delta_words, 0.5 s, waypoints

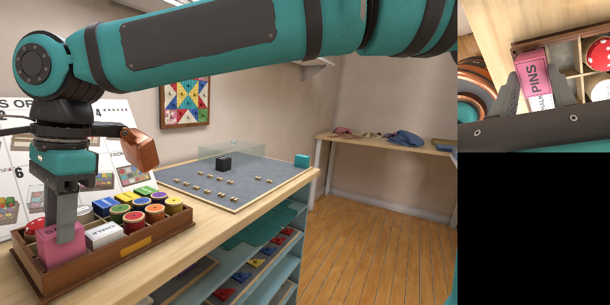R -242 198 321, -8 99 -9, -79 0 61, 38. Camera 1136, 1 22 97, 100 -4 0

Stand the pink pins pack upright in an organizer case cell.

R right 1 down 16 close 5
